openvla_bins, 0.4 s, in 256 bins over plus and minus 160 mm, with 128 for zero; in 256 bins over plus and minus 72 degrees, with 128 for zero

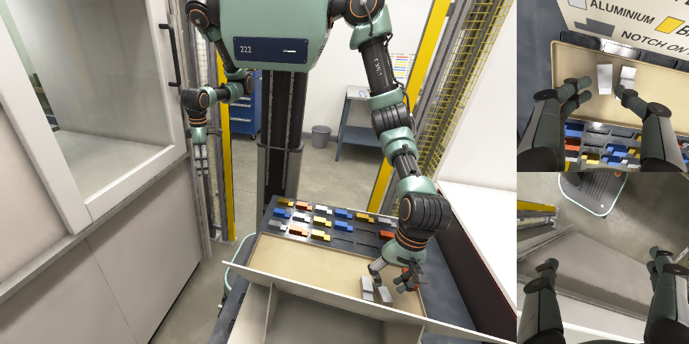R -212 -37 898, -2 86 51, 22 50 -84, 126, tips 0 -75 146, 12 74 147, -12 74 147. L 333 282 606, -2 86 51, -99 -8 10, 32, tips 0 25 146, 12 -24 147, -12 -24 146. Base. Camera 620, 2 -86 -51

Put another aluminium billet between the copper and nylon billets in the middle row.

128 128 128 128 128 128 255 128 128 128 128 128 128 128 128 128 124 138 123 129 122 125 64 128 128 128 128 128 128 128 128 128 128 128 128
